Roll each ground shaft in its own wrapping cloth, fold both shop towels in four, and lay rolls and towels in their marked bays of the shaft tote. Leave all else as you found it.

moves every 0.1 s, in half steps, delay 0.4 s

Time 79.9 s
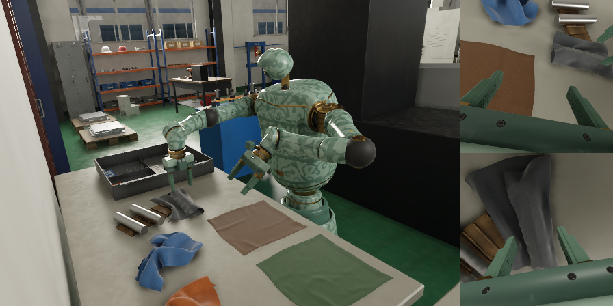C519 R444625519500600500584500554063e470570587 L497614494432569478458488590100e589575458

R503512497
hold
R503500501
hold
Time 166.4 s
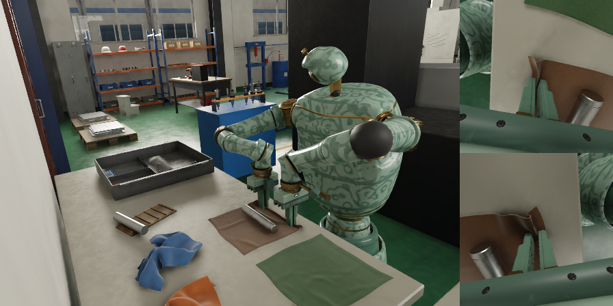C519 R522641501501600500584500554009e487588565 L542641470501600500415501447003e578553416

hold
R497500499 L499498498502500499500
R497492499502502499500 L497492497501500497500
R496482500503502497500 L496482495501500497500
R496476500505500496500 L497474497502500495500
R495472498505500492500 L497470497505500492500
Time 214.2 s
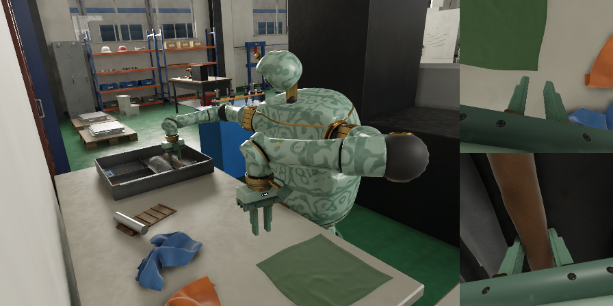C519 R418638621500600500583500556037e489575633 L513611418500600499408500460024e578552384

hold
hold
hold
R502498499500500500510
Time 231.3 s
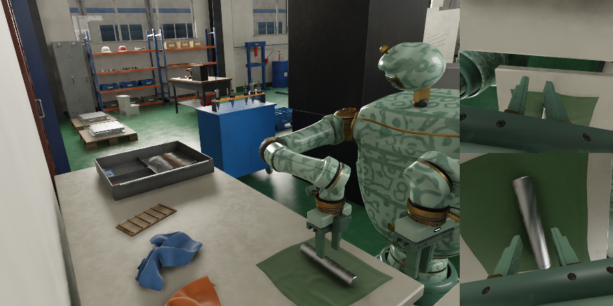C519 R556629416501600500585500553045e530580483 L590616380501600499409500459024e648551337

R516500547 L488528547500494500500
R515504544501500502500 L490530547502494499500
R511510539 L490530547500494500500
R509520535 L489532545501494502500
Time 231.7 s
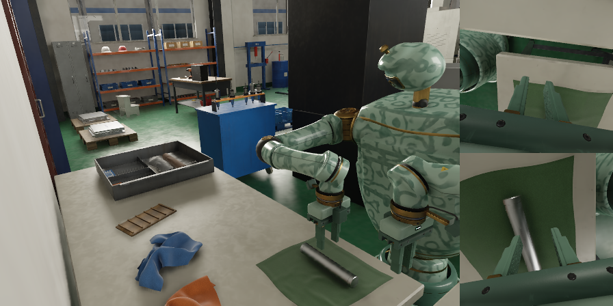C519 R558628425501600500585500553045e528580490 L588622390501600499411500455024e638552340

R508526533 L489530543501496502500
R508528527 L491528538
R507526523 L493524533500498500500
R506522517 L494520524500496500500
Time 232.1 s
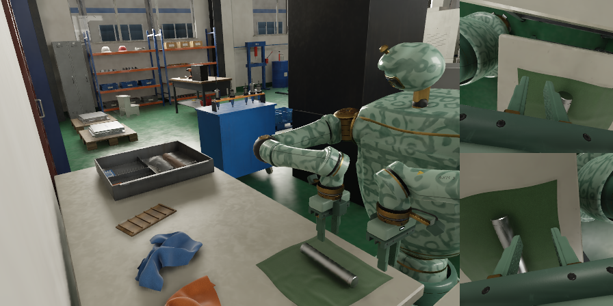C519 R561629434500600500585501553045e526582496 L586628400501600499413501451024e627554344

R504516511 L496514517
R502508506 L499508509
hold
hold
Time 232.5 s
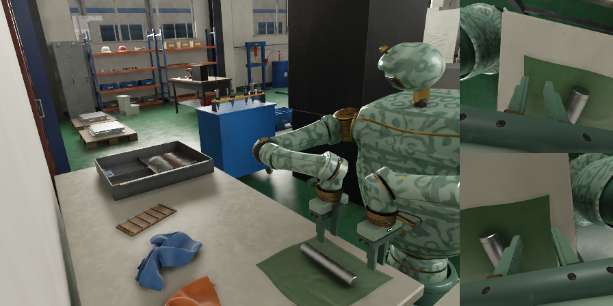C519 R563635440500600500584500553045e526586501 L583634408501600499414500449024e619558349

hold
hold
hold
R502500499
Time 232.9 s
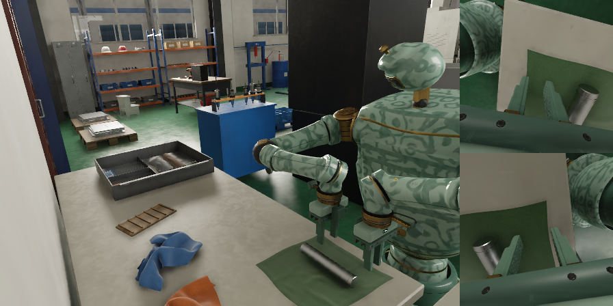C519 R563637441500600500585500553045e526587503 L583637410501600499415500447024e617559351

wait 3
R500502500498500501479 L500502500
R500506500 L500506500
R500508500500500500500 L500508500
R500508500 L499508498
R503508501 L497508499
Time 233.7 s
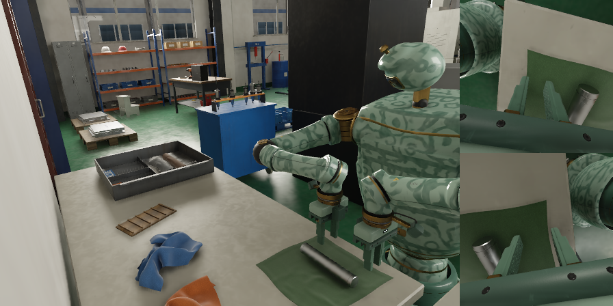C519 R563638441500600500585500553045e526587503 L583637410501600499415500448024e617559350

R501508502 L497508499
R500508500 L500508500
R500506500 L500506500
R502504499 L500504500
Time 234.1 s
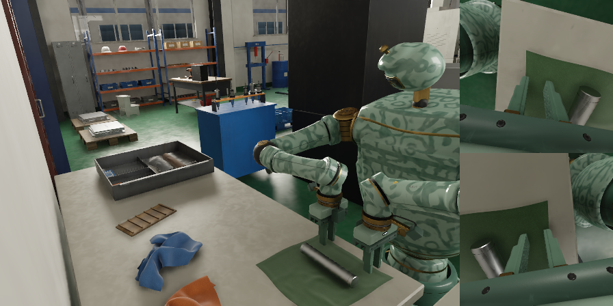C519 R563639441500600500585501553024e526588503 L583638410501600499415500448024e617560350

hold
hold
hold
hold
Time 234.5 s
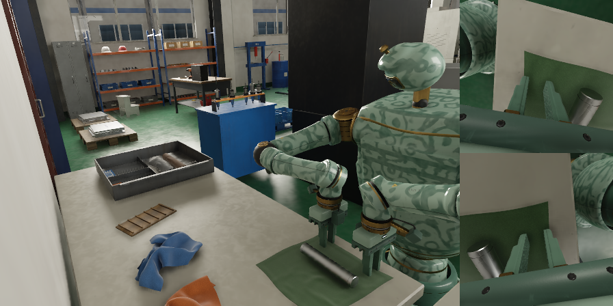C519 R563641441500600500585501553024e526589503 L582640410501600499415500447024e616562350

R500502500 L501502502
R500504500 L500504500
R501506502 L502506499
L502506499
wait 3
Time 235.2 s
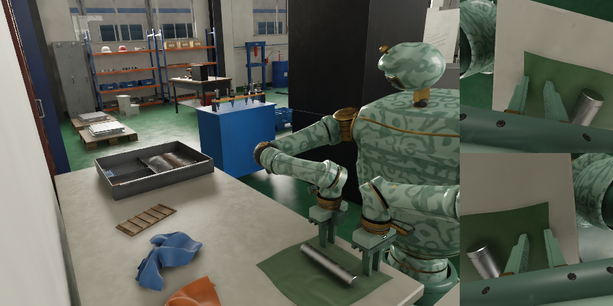C519 R563641441500600499584501553025e526589503 L582641410501600499415500448024e616562350

R497504499500500500493 L499506498500500500493
R495504498 L497506497
hold
L497506497
R497504499
hold
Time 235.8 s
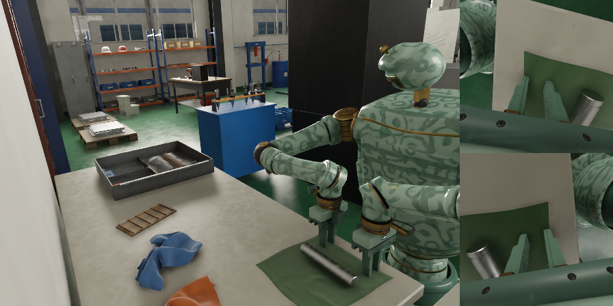C519 R563641441500600500584500554021e526590503 L582641410501600500415501448024e616562350

hold
hold
R495504498500500500493 L497506497501500502492
R494504496 L494506496
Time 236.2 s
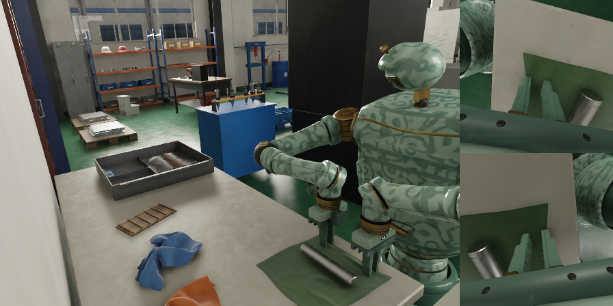C519 R563641441500600500584500554018e526589503 L582641410501600500415501448018e616562350

R494504496
R497504499500500500497 L497506497
hold
R498504501500500500504
hold
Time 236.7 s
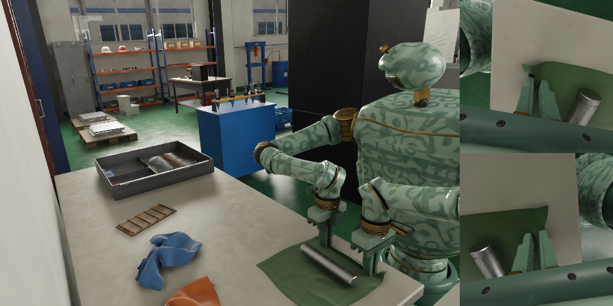C519 R562641440500600500584500554011e526589503 L581641409501600500415501448010e617563350

hold
R500504500
hold
hold
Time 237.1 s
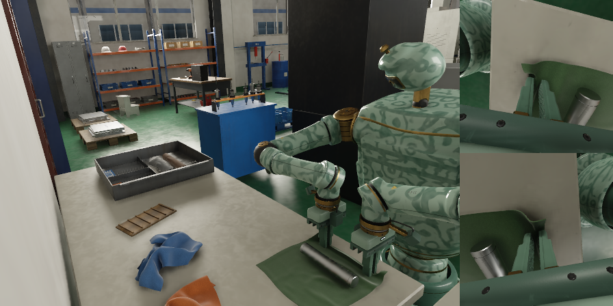C519 R562641440500600500584500554010e526589503 L581641409501600500415501448010e617563350

R497504499500500500495 L496506495500500500495
R495504498500500500495 L493506494500500500495
R495504498500500500495
hold
R497504499
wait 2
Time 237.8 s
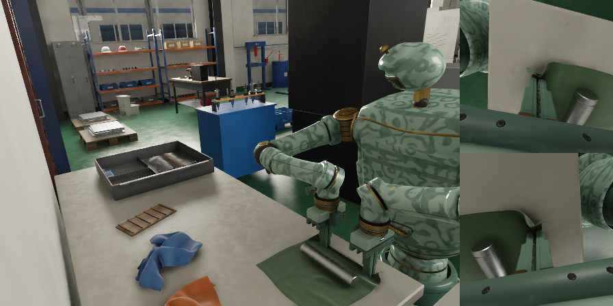C519 R561641440500600500584500554003e526589503 L580641409501600500415501448003e617563350

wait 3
R500498500 L499500498
R500492500 L499494498499498498500
R500482500503502497500 L499484498500498496500
R500474500504502494500 L500474500502500495500
R497470499505500492500 L497472499505500492500
R493470498506500489500 L494472496506500489500
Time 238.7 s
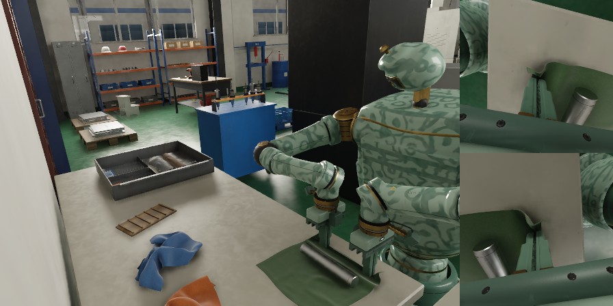C519 R561641440501600500584500554003e526589503 L580641409501600500415501448003e617563350

R489470494508500486500 L489472494508500486500
R486474492508500486500 L488472492508500486500
R486476491508500488500 L486476491508500488500
R483476489508500488500 L482476488508500488500
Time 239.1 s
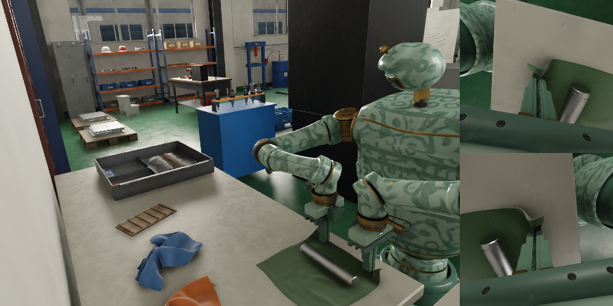C519 R561636439505600503584494553003e526587502 L580636408506600503415507447003e617560350

R482478488508500488500 L482480486508500488500
R480482488508500488500 L480482486508500486500
R480486488508500488500 L480486486508500486500
R478490487508500488500 L477488485508500486500
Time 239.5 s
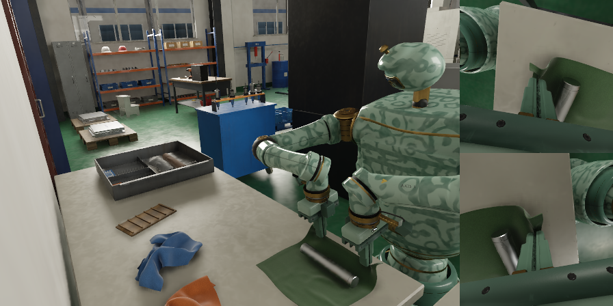C519 R558630437515599508583483553003e525583501 L577630406515598509416518448003e617558350

R477492485508500488500 L477492485508500488500
R477494485508500486500 L477494485508500488500
R477498485508500486500 L477500485508500486500
R475502486508500488500 L477504485508500486500
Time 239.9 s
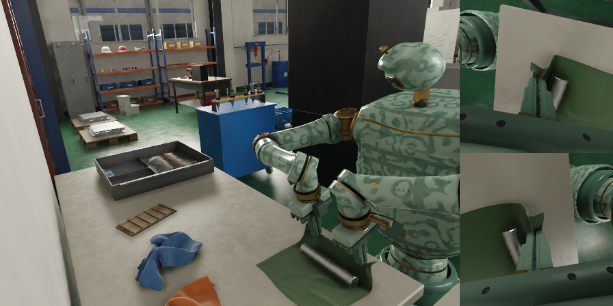C519 R553627435524596514581472551003e525580498 L572627403525596515419529449002e616558352

R475508486508500488500 L477508485508500486500
R478512487508500488500 L479512484506500489500
R480514488508500488500 L482516488506500489500
R483516489508500488500 L485518489508500488500
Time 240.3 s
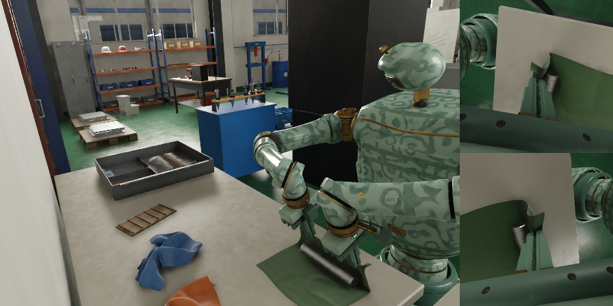C519 R548626432533592520578461549002e526578494 L567626400534592520422540451002e612559354

R486518492506500489500 L488518492506500489500e480532521
R490518495505500492500 L491518493505500490500e485540517
R492514497504500494500 L494514496e491536510
R497510497 L497512497501500497500e496526506
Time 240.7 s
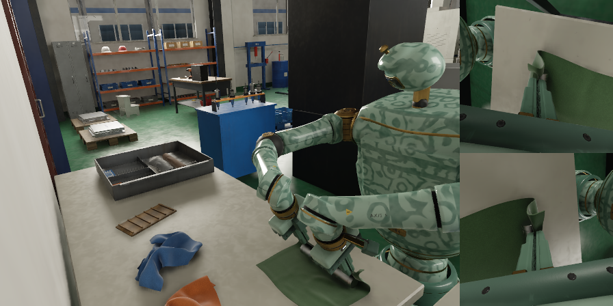C519 R544629429542587525574451547002e528577488 L562629397542587526426549454002e607564359

hold
hold
L503500501500500500500
hold
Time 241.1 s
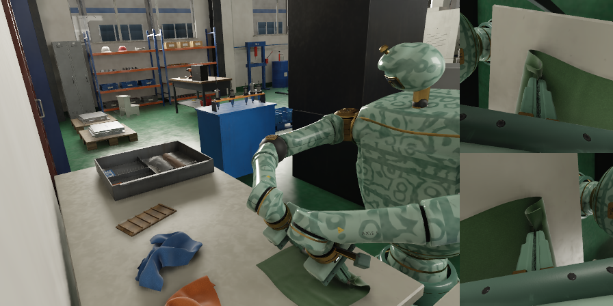C519 R541632427547583529570445545002e530578483 L560632396547583529429555456003e604571362

R500500500500500500514 L500500500500500500513
R495500498 L494500496
R490502495 L489500494
R492500495 L492500495
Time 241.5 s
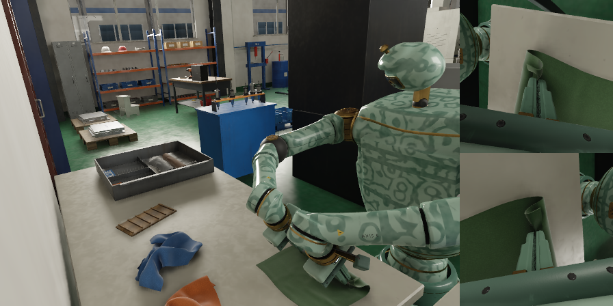C519 R541633427547584528571445545002e530578482 L560633396548583529430556456003e604572363

hold
hold
hold
hold
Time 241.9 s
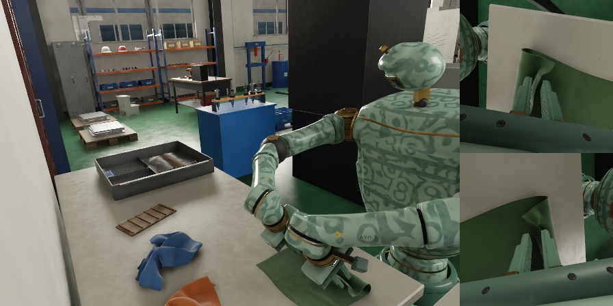C519 R540633427547583529571445544016e531578481 L559633395548583529430556456016e603573364

hold
Le499508498
R497498497 L497498497
R492496495 L492496495e494512507
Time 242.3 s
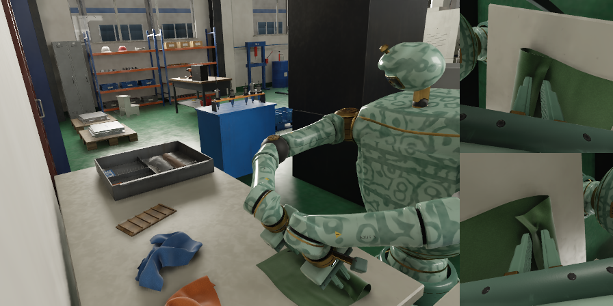C519 R540633426547583529571445545016e531578481 L559633395548583529430556456016e603573364

R488492492 L486490492e492512514
R488490492 L488488492498500501500e494512511
R490486495496498506500 L493486492496500506500
R491484499494498513500 L495486493492500512500
R492478501491500516500 L499480492491502514500
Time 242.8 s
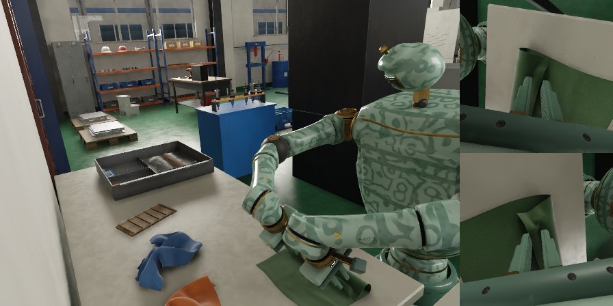C519 R539633426547583528571445545016e531577480 L558633394548583529430556456016e602574364

R493476503491500514500 L501474491491502516500
R491476504490500512500 L501474491492500514500
R493478505494500511500 L502478493494500511500
R495480504495500508500 L500482496495500508500
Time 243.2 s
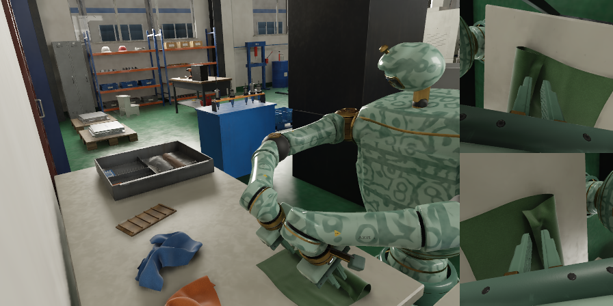C519 R536630425543586527572449546016e531575479 L555630392544586527428552454016e603575364

R497484503496500506500 L500486496496500506500
R499492503
R501498502
hold
